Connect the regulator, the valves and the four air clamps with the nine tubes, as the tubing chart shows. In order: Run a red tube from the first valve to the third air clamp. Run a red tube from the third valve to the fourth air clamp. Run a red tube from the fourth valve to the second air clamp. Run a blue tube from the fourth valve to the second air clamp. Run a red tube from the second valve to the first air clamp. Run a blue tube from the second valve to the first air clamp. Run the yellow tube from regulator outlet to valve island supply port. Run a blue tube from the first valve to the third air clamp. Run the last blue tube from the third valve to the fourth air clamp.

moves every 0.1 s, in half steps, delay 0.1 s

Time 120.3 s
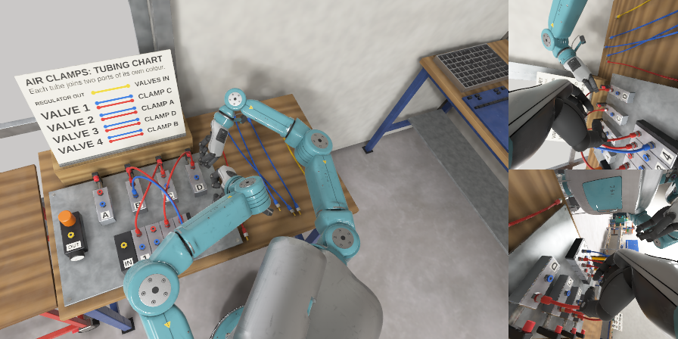C559 R488737400435576493508497400011t517528606i518566607m506543574e575709395 L501717359450587493507496400011t517472606i517434608m506456574e474672287

B503510467
B504513459
B505515453
B505516447
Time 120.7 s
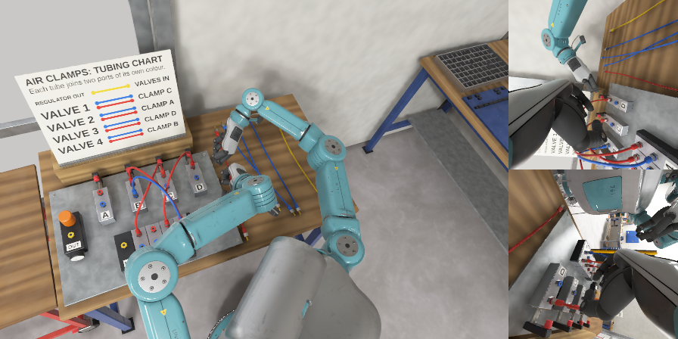C559 R501737405435576501496497400011t517528606i518566607m506543574e587709390 L508717363450587499495496400011t517472606i517434608m506456574e473672294

B505517441
B506519436
B507521432
B508522428
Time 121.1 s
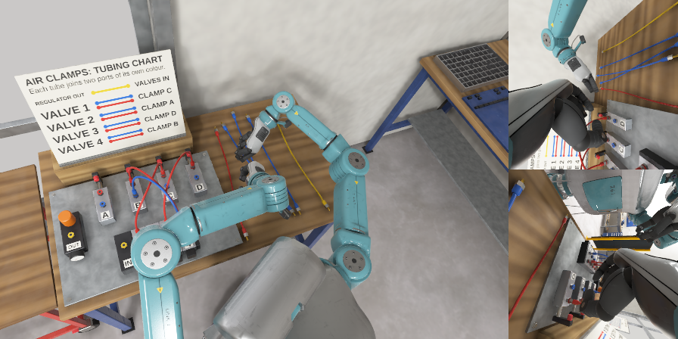C559 R523737409436576513477497403011t517528606i518566607m506543574e604709378 L522717367451587509476496403011t517472606i517434608m506456574e474672306

B508523424
B508523421
B508524420
B508524419
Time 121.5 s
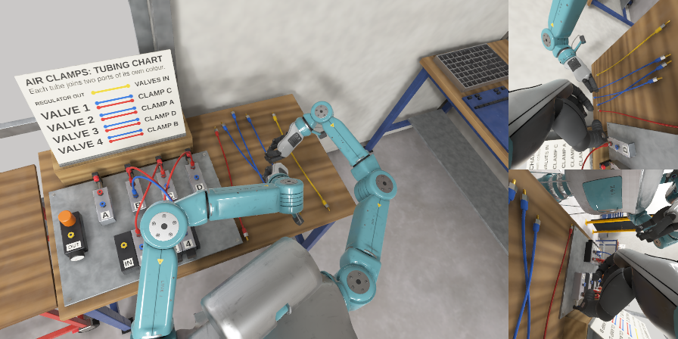C559 R554737408442576530451497413011t517528606i518566607m506543574e621709359 L541717368455587522450496413011t517472606i517434608m506456574e478672321

B508525418
B509525419
B509524420
B508523422
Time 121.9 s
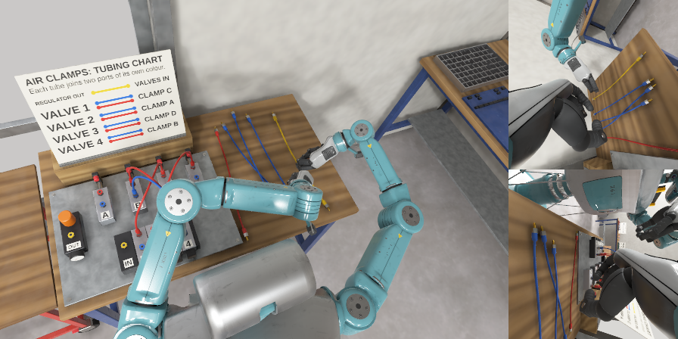C559 R580737400451576544431497428011t517528606i518566607m506543574e634709335 L558717364462587533430496428011t517472606i517434608m506456574e485672334

B508523424
B507522427
B507520431
B506519436
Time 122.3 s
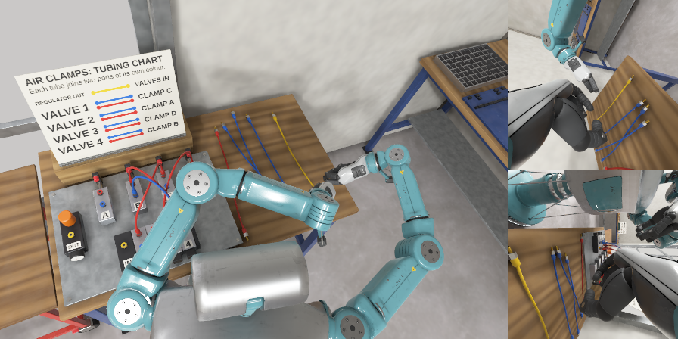C559 R602737388462576553417497445011t517528606i518566607m506543574e640709312 L573716357470587540416496445011t517472606i517434608m506456574e495672344

B506518441
B505516447
B504514453
B504512459
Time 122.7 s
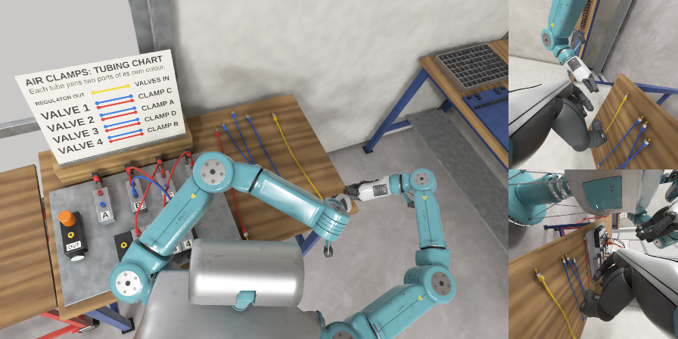C559 R616737376471576559409497458011t517528606i518566607m506543574e641709294 L582717350477587544409496459011t517472606i517434608m506456574e504672350

B503511466
B502508473
B502506481
B501504489
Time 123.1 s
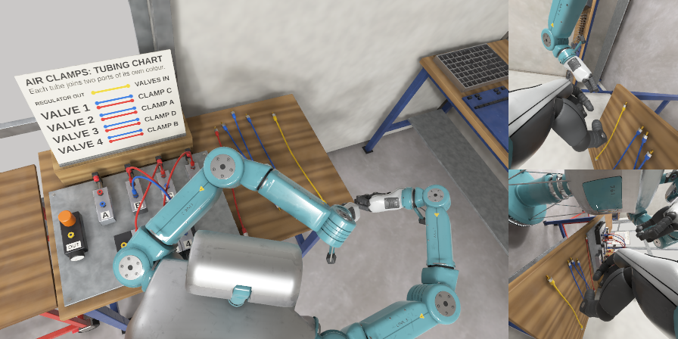C559 R621737370475576561406497465011t517528606i518566607m506543574e640709285 L585716347480587546406496466011t517472606i517434608m506456574e508672353

hold
hold
hold
hold
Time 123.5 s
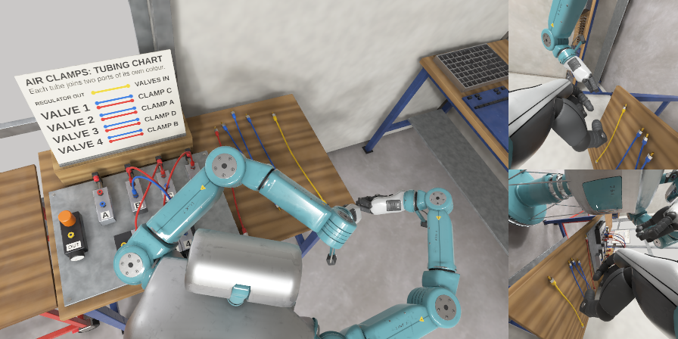C559 R621737369475576561406497466011t517528606i518566607m506543574e640709285 L585717346480587546406496467011t517472606i517434608m506456574e508672353

hold
R494502499498500499500 L495502506
R468510497489500495500 L472518533
R442518495480500492500 L447534563
